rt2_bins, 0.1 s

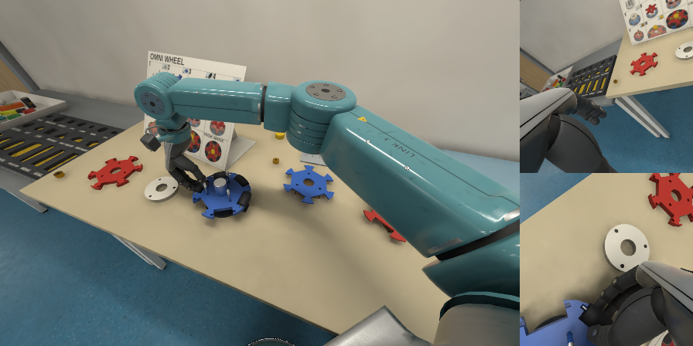R 545 -2 43, -39 -43 -82, 56 60 -58, 19, tips 15 30 125, 24 64 125, 7 64 126. L 331 437 268, 0 0 -100, -100 0 0, 96, tips 15 12 123, 21 -106 124, 4 -106 125. Base. Head -23 44. Camera 202 -31 384, 66 -27 -70, -38 -92 0

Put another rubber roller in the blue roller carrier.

0 128 129 129 128 128 128 211 126 126 128 129 129 128 128 129 129 128 128 128 128 128 128 0 128 128 128 128 128 128 128 128 128 128 128 128 128 128
